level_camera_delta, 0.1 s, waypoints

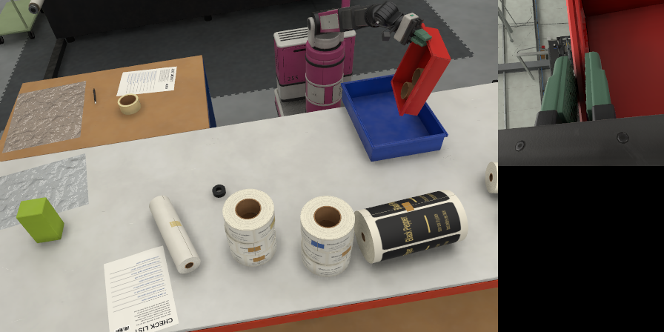R 539 874 1367, 58 18 -79, -27 96 2, 12. Camera 1772, -7 73 68, 100 10 0

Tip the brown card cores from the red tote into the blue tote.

R482504500498501481488
